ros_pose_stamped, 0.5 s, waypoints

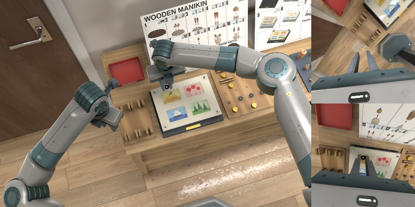R 700 11 94, -1 -1 -100, 1 -100 1, 18. L 575 254 192, 0 0 -100, -64 -77 0, 29. Base. Camera 218 136 1233, 35 -5 -94, -28 -96 -5
right_pose: {position: {x: 0.6999, y: 0.0111, z: 0.0941}, orientation: {x: 1.000, y: 0.004, z: -0.005, w: 0.005}}
right_gripper: {position: 0.0181}
left_pose: {position: {x: 0.5753, y: 0.2541, z: 0.1924}, orientation: {x: 0.940, y: -0.341, z: -0.002, w: 0.002}}
left_gripper: {position: 0.0287}
base: {forward: 0.0000, left: 0.0000, turn_left: 0.000}

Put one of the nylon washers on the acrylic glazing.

right_pose: {position: {x: 0.7225, y: 0.0608, z: 0.0741}, orientation: {x: 1.000, y: 0.004, z: 0.001, w: 0.003}}
right_gripper: {position: 0.0115}
left_pose: {position: {x: 0.5756, y: 0.2536, z: 0.1917}, orientation: {x: 0.940, y: -0.341, z: -0.002, w: 0.002}}
base: {forward: -0.0002, left: 0.0002, turn_left: 0.001}
